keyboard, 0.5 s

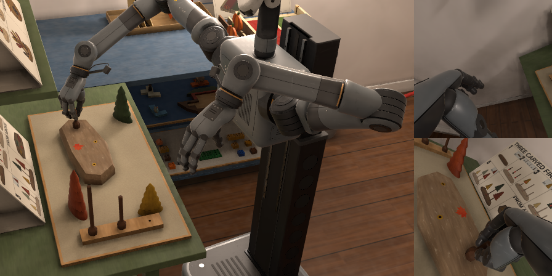R -393 1197 1725, 1 100 -1, -47 0 -88, 1, tips 17 37 123, 24 56 124, 6 53 123, -14 43 57. L 32 880 1132, 0 100 0, 72 0 69, 96, tips 17 13 122, 29 -106 123, 6 -107 125, -18 -107 121. Camera 1297, 3 59 80, 100 -5 0

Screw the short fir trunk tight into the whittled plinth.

R> a2 s3 q13 j1 thumb -3 -20 7 index 1 10 4 middle 0 6 2 L> a1
